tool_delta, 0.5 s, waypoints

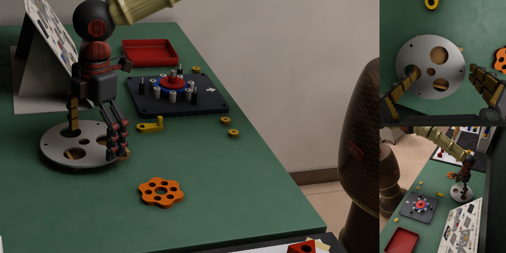R -151 656 1008, 0 100 0, 72 0 -69, 132. Camera 693, 4 51 86, 100 -9 0

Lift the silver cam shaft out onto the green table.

R515496416500500511460
